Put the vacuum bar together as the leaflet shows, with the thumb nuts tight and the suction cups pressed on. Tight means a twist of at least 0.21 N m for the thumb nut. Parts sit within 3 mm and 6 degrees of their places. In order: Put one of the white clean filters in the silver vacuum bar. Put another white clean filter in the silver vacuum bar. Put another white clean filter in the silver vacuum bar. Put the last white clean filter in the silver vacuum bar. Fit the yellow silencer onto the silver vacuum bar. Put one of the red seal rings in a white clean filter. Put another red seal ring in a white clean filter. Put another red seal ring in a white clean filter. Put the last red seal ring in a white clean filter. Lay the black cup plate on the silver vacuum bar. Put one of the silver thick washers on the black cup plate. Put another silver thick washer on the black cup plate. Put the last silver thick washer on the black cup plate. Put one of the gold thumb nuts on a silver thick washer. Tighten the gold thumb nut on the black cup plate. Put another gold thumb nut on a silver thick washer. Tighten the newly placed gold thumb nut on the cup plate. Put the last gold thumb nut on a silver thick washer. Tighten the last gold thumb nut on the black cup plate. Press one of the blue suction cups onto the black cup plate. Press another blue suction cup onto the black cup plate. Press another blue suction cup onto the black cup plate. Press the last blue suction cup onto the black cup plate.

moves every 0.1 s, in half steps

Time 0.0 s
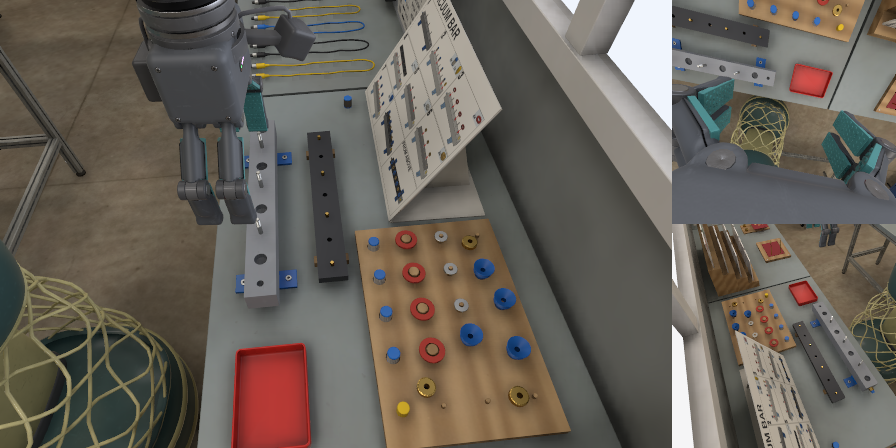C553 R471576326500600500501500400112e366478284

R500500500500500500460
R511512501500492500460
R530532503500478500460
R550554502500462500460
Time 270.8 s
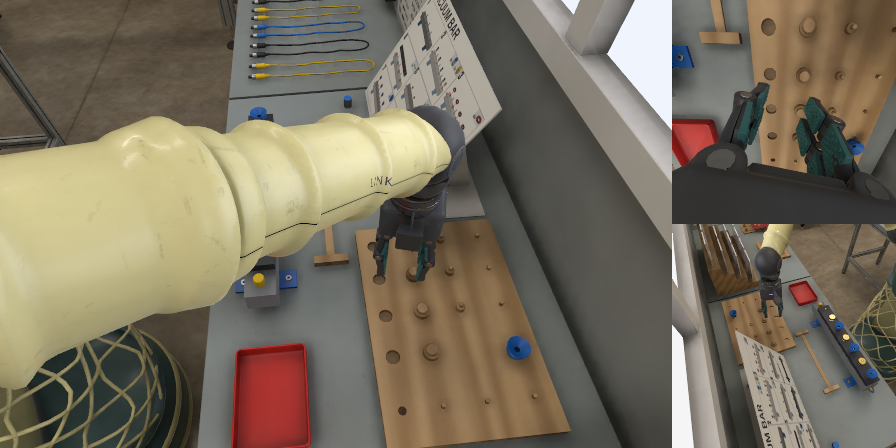C553 R522641339500600501598501482047e449529260

R589512442499506498500e524538492
R589514442e524540495
R590518444499504498500e527542502
R591520448499506498500e529546508
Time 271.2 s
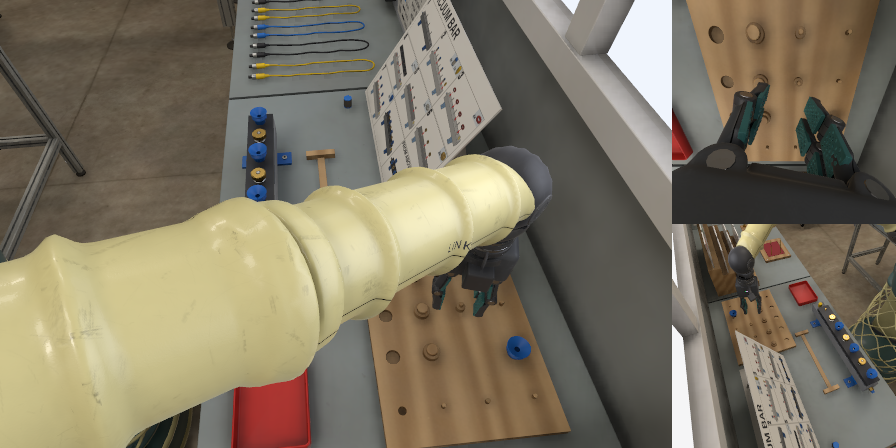C553 R542644325499600500598501478047e455538259

R590522449
R582526450500504497500
R564532461500504497500
R543534477
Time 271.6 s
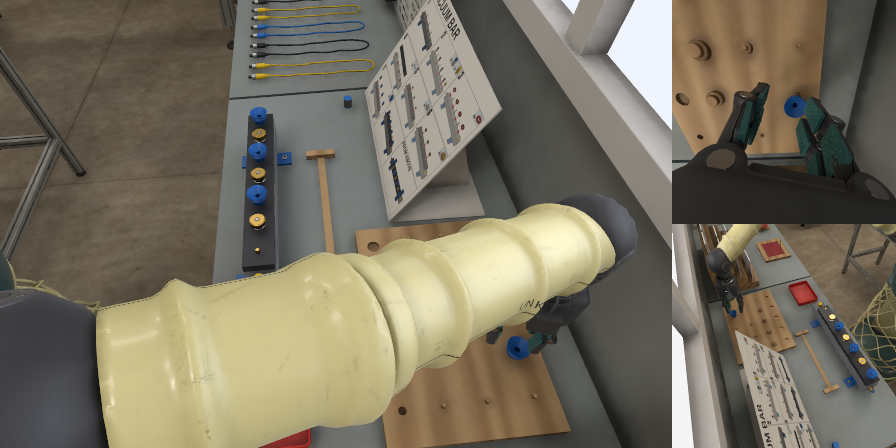C553 R559650315499600501597501475047e461549262

R521522491
hold
hold
hold
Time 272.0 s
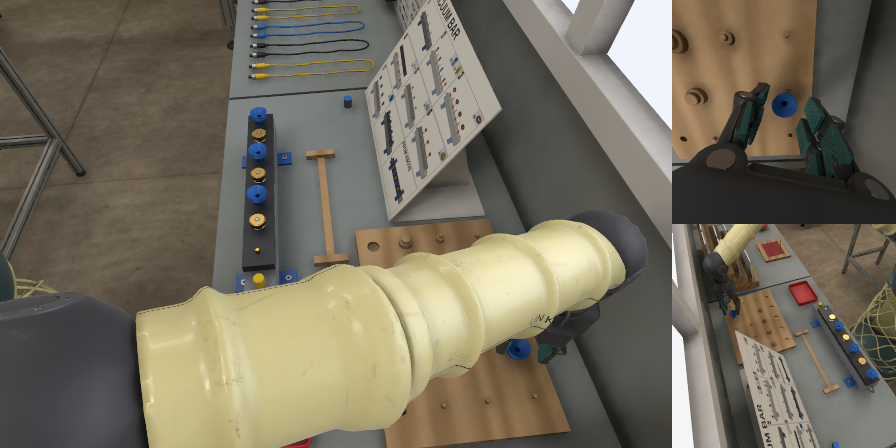C553 R562653313500600500597500475047e462551263

hold
hold
R500510500
R500520497
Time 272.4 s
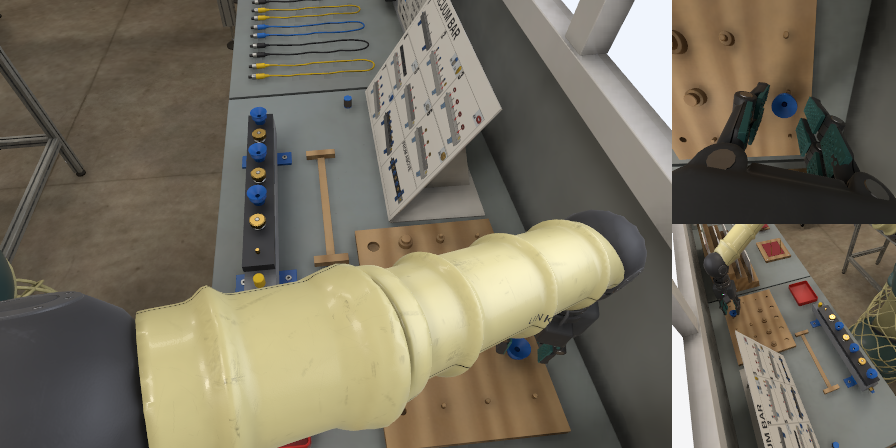C553 R562654313500600500597500475047e463552263

R500524497
R499518498
R498508501
hold
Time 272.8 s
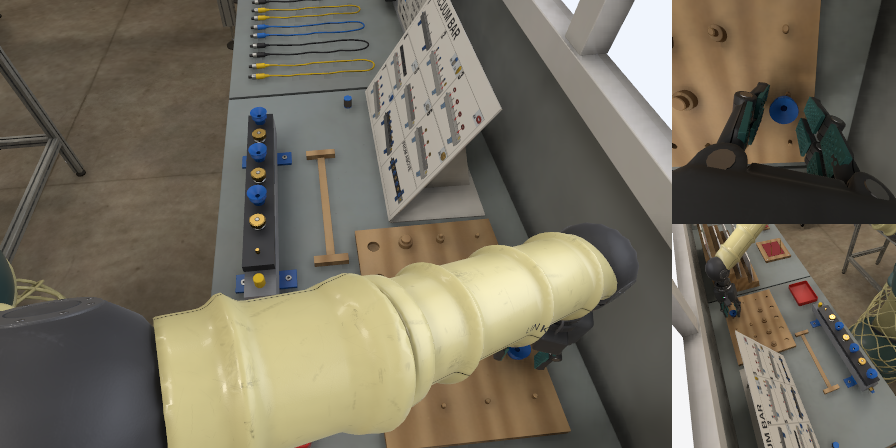C553 R563658313500600500597500475047e463553263

R498498501
R498500501500500500460
R498498501500500500460
R498498501500500500460
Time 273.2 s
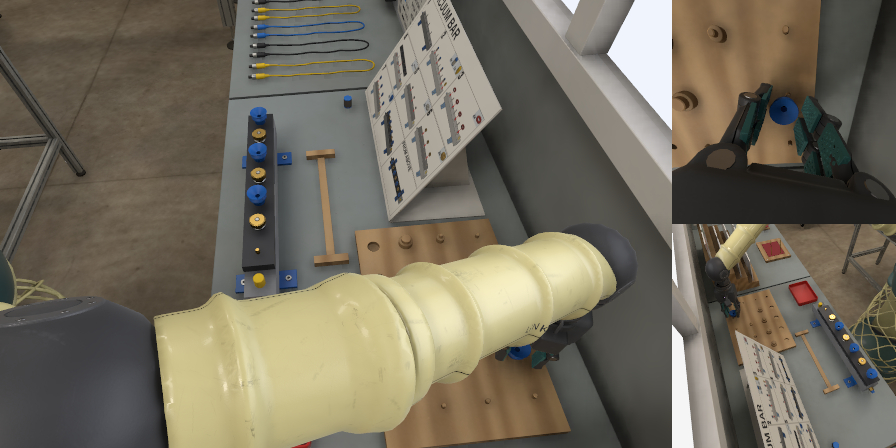C553 R563659313500600500597500475030e463553263

R498498501500500500469
hold
hold
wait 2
R497476500
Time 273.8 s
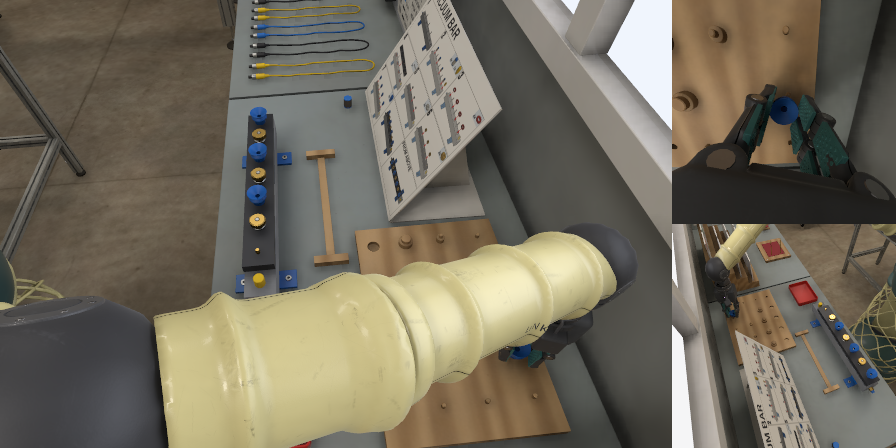C553 R563658313500600500597500475030e463553263

R491458502e489480489
R466454511e481470479
R439464522500498500500e472458473
R416470532500496500500e465450471
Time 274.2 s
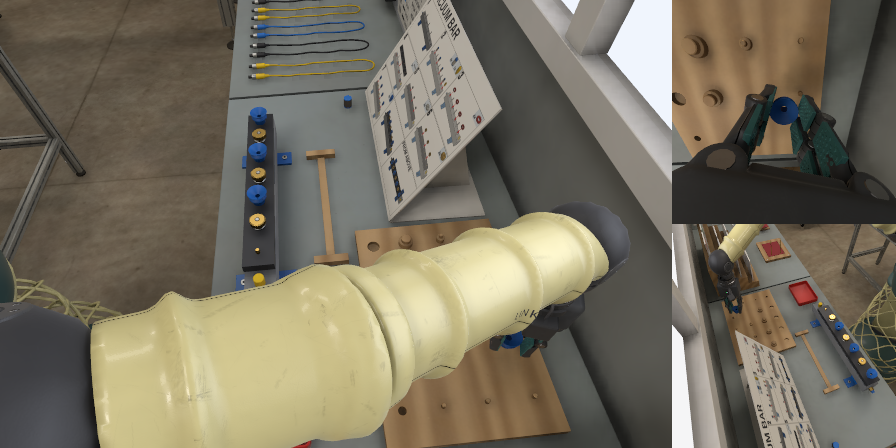C553 R556650315501600501597500475030e459546259

R404470536498494501500e464448472
R400472537498494501500e463450475
R400474537500494503500e463454478
R400474537e464456480
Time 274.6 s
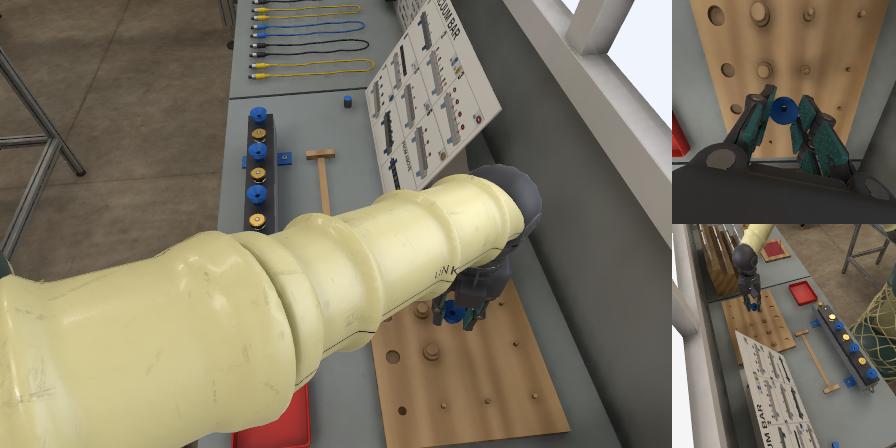C553 R534645323501600500598499480030e450535253

R397474536500496503500e464456482
R395476537500494503500e465458487
R396476539500494503500e466460491
R399476539501494502500e466462496
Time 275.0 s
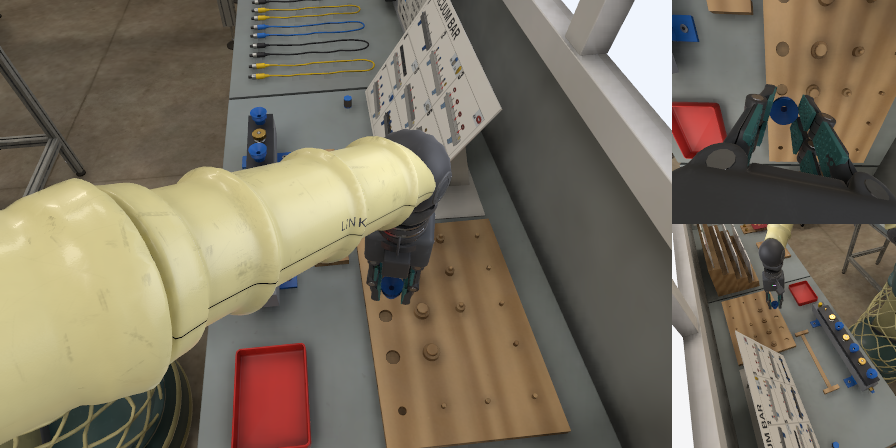C553 R512639331501600500599499483030e442525250

R400478537501494502500e466464496
R400478534500496503500e468466497
R400476534500496503500e468466501
R398478538498494501500e469464506
